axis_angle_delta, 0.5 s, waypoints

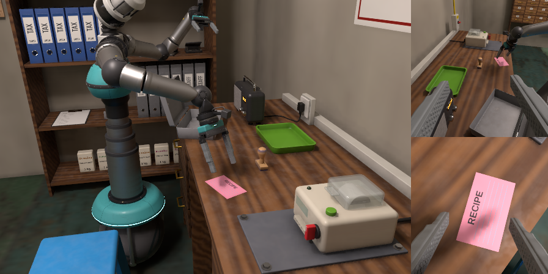R 364 -597 67, 23 -36 -90, -84 -55 0, 79. L 447 116 405, 13 -95 -29, -98 -17 13, 80. Camera 149 -1579 588, 15 91 -39, 99 -17 -2

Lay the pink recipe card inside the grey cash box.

right position: 0.4 -3.1 -2.5; rotation: -0.34 -0.19 -0.92 11.4
